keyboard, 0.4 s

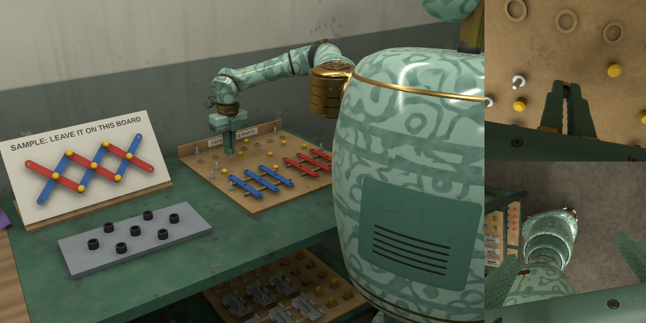R 705 297 909, 0 100 0, 82 0 -57, 110. L -54 572 1307, 0 100 0, 84 0 55, 7. Base. Camera 628, -1 42 91, 100 3 0

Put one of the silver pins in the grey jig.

L> a28 r35 s49 x1
